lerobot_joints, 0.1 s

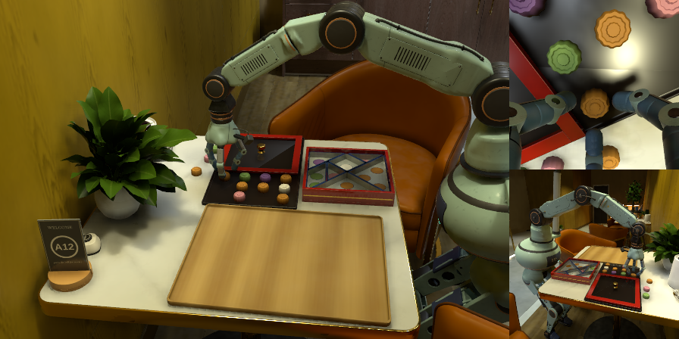R joints -1 54 60 0 56 -39, 626 11 790, 0 0 -100, 77 64 0, 39, tips 0 -28 146, 24 14 147, -24 14 147. Torso joints 230. Base. Camera 153 1219 1538, 26 -82 -50, -96 -29 -2
{"j1.pos": -0.9, "j2.pos": 54.4, "j3.pos": 59.8, "j4.pos": 0.1, "j5.pos": 56.3, "j6.pos": -39.2, "grip.pos": 28, "thumb_x.pos": 0.0, "thumb_y.pos": -27.6, "thumb_z.pos": 146.5, "index_x.pos": 23.9, "index_y.pos": 14.3, "index_z.pos": 146.6, "middle_x.pos": -24.0, "middle_y.pos": 13.9, "middle_z.pos": 146.6, "t1.pos": 230.0, "forward.pos": 0.0, "left.pos": 0.0, "turn_left.pos": 0.0}

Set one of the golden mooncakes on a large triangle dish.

{"j1.pos": -0.8, "j2.pos": 55.6, "j3.pos": 59.0, "j4.pos": 0.1, "j5.pos": 55.8, "j6.pos": -39.2, "grip.pos": 28, "thumb_x.pos": 0.0, "thumb_y.pos": -27.2, "thumb_z.pos": 147.1, "index_x.pos": 23.7, "index_y.pos": 14.2, "index_z.pos": 146.6, "middle_x.pos": -24.0, "middle_y.pos": 14.0, "middle_z.pos": 146.5, "t1.pos": 230.0, "forward.pos": 0.0, "left.pos": 0.0, "turn_left.pos": 0.0}
